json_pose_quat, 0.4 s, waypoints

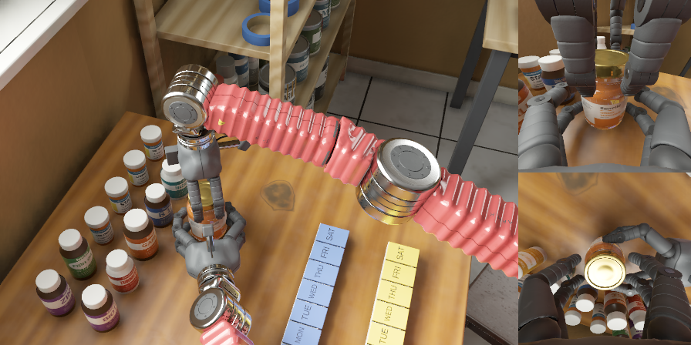R 760 -300 99, -1 0 -100, -53 85 0, 68, tips 19 -41 146, 18 42 148, -18 42 148, -18 -42 147. L 754 -290 48, 46 -86 -22, -88 -47 0, 62, tips 18 39 146, 18 -39 147, -18 -38 146, -18 38 146. Camera 464 259 885, 21 -62 -76, -95 -32 0
{"right": {"position": [0.760, -0.300, 0.099], "rotation": [0.004, 0.274, -0.962, 0.000], "gripper": 0.068, "thumb": [0.019, -0.041, 0.146], "index": [0.018, 0.042, 0.148], "middle": [-0.018, 0.042, 0.148], "ring": [-0.018, -0.042, 0.147]}, "left": {"position": [0.754, -0.290, 0.048], "rotation": [0.320, 0.671, -0.402, 0.534], "gripper": 0.062, "thumb": [0.018, 0.039, 0.146], "index": [0.018, -0.039, 0.147], "middle": [-0.018, -0.038, 0.146], "ring": [-0.018, 0.038, 0.146]}}

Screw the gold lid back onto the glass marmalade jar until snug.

{"right": {"position": [0.759, -0.300, 0.099], "rotation": [0.005, 0.291, -0.957, -0.001], "gripper": 0.069, "thumb": [0.019, -0.042, 0.145], "index": [0.018, 0.042, 0.144], "middle": [-0.018, 0.042, 0.145], "ring": [-0.018, -0.042, 0.145]}, "left": {"position": [0.755, -0.290, 0.048], "rotation": [0.320, 0.670, -0.402, 0.536], "gripper": 0.048, "thumb": [0.018, 0.003, 0.134], "index": [0.018, 0.011, 0.125], "middle": [-0.018, 0.010, 0.128], "ring": [-0.018, -0.011, 0.126]}}
